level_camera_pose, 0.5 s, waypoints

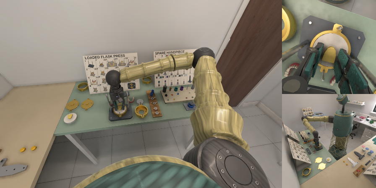R -146 586 488, 0 100 -1, -99 0 -15, 36. Base. Head -33 44. Camera 1429, 0 70 72, 100 0 0
R464647372500600499401500485036 B500500500 E500500

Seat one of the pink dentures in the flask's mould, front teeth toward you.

R462635378 E501500
